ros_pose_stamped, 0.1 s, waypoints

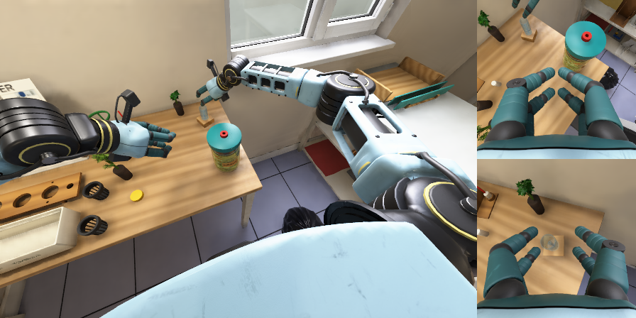R 711 -125 133, 59 37 -72, 38 -91 -16, 53, tips 19 -35 131, 19 35 131, -19 35 131, -19 -35 131. L 439 49 235, 40 -53 -74, -80 -60 1, 4, tips 19 10 132, 19 -10 131, -19 -10 131, -19 10 131. Base. Camera 120 -26 559, 50 -20 -84, -37 -93 0
right_pose: {position: {x: 0.7113, y: -0.1248, z: 0.1327}, orientation: {x: -0.914, y: -0.155, z: -0.346, w: 0.144}}
right_gripper: {position: 0.0531}
right_thumb: {thumb_x: 0.0186, thumb_y: -0.0345, thumb_z: 0.1310}
right_index: {index_x: 0.0186, index_y: 0.0348, index_z: 0.1313}
right_middle: {middle_x: -0.0186, middle_y: 0.0347, middle_z: 0.1312}
right_ring: {ring_x: -0.0186, ring_y: -0.0351, ring_z: 0.1315}
left_pose: {position: {x: 0.4391, y: 0.0485, z: 0.2346}, orientation: {x: 0.837, y: -0.416, z: 0.319, w: 0.161}}
left_gripper: {position: 0.0036}
left_thumb: {thumb_x: 0.0187, thumb_y: 0.0098, thumb_z: 0.1315}
left_index: {index_x: 0.0186, index_y: -0.0100, index_z: 0.1308}
left_middle: {middle_x: -0.0186, middle_y: -0.0099, middle_z: 0.1310}
left_ring: {ring_x: -0.0186, ring_y: 0.0099, ring_z: 0.1312}
base: {forward: 0.0000, left: 0.0000, turn_left: 0.000}

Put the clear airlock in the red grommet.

right_pose: {position: {x: 0.7255, y: -0.0895, z: 0.1347}, orientation: {x: -0.905, y: -0.217, z: -0.357, w: 0.083}}
right_gripper: {position: 0.0532}
right_thumb: {thumb_x: 0.0186, thumb_y: -0.0350, thumb_z: 0.1310}
right_index: {index_x: 0.0186, index_y: 0.0349, index_z: 0.1315}
right_middle: {middle_x: -0.0186, middle_y: 0.0343, middle_z: 0.1312}
right_ring: {ring_x: -0.0186, ring_y: -0.0349, ring_z: 0.1315}
left_pose: {position: {x: 0.4391, y: 0.0485, z: 0.2346}, orientation: {x: 0.836, y: -0.417, z: 0.319, w: 0.161}}
left_gripper: {position: 0.0031}
left_thumb: {thumb_x: 0.0190, thumb_y: 0.0099, thumb_z: 0.1309}
left_index: {index_x: 0.0186, index_y: -0.0106, index_z: 0.1308}
left_middle: {middle_x: -0.0186, middle_y: -0.0091, middle_z: 0.1309}
left_ring: {ring_x: -0.0186, ring_y: 0.0100, ring_z: 0.1312}
base: {forward: -0.0001, left: -0.0008, turn_left: 0.000}
